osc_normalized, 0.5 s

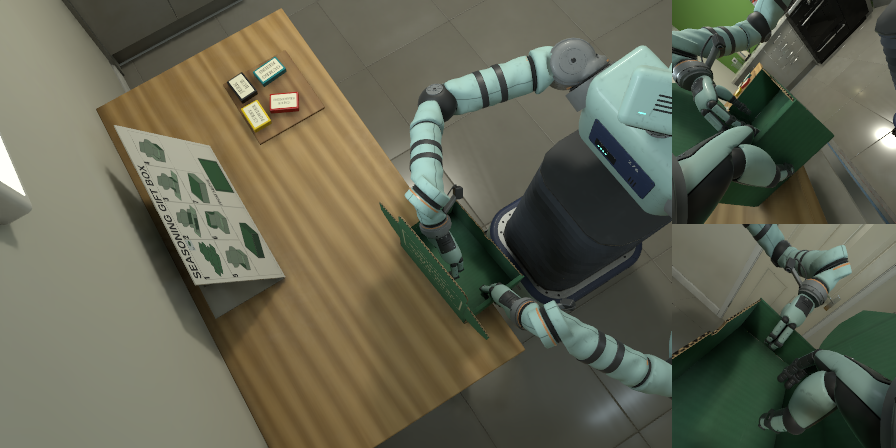R 567 -19 941, 0 3 -100, 11 99 3, 43, tips 12 12 105, 18 67 106, 3 68 106. L 521 116 904, 4 1 -100, -18 98 0, 5, tips 13 -44 102, 17 -61 105, 4 -63 104. Base. Camera 869 200 2190, -10 -33 -94, -86 51 -9

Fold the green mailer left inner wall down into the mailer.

[-0.003, 0.422, 0.288, 0.109, -0.017, -0.236, -0.53, 0.000, 0.000, 0.000, -0.001, 0.007, 0.000, 0.000, 0.000, 0.000, -0.003, 0.001, 0.002, 0.000, 0.000, 0.000, 1.00, -0.003, 0.045, 0.022, 0.001, -0.014, 0.004, 0.000, -0.010, 0.000, 0.000, 0.000, 0.000]
